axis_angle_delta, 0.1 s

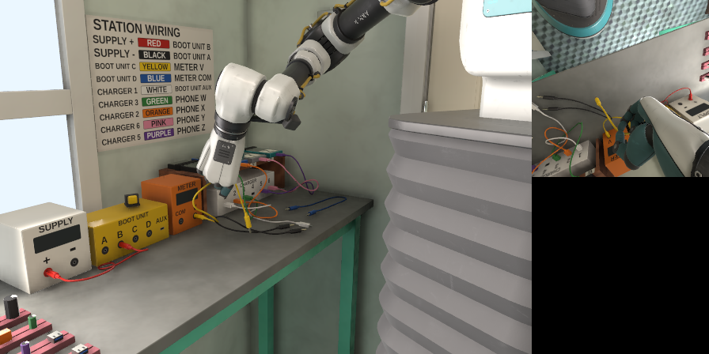R 215 -487 149, -32 -81 -49, 47 31 -82, 0, tips 17 38 107, 19 51 108, 6 45 63, -10 43 56, -22 42 51. Base. Camera 578 319 361, -48 -85 -23, -87 49 0

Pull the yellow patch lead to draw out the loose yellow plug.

position: 0.4 0.0 0.2; rotation: -0.15 -0.64 -0.76 15.9; thumb: 0.1 0.6 -0.3; index: 0.1 -0.5 -0.3; middle: 0.0 -0.1 0.1; ring: 0.0 0.0 0.0; little: 0.1 -0.1 0.0
base: 0.0 0.0 0.0
